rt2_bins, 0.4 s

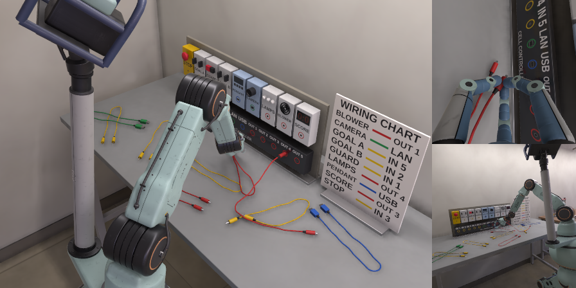R 529 402 64, 52 60 -61, 85 -34 39, 7, tips 0 -14 145, 6 4 142, -11 7 145. Base. Camera -272 -687 1044, 45 67 -59, 83 -56 -1

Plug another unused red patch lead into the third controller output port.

0 136 100 134 129 128 75 255 128 131 127 124 126 126 131 127 126 128 128 128
